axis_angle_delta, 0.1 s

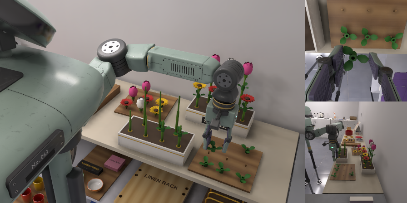R 536 -384 130, 1 -1 -100, -9 -100 1, 44. Base. Camera -278 -447 799, 79 27 -55, 35 -94 4

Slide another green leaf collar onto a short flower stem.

position: -1.4 4.9 1.4; rotation: 0.52 0.63 0.58 0.9; gripper: 3.9
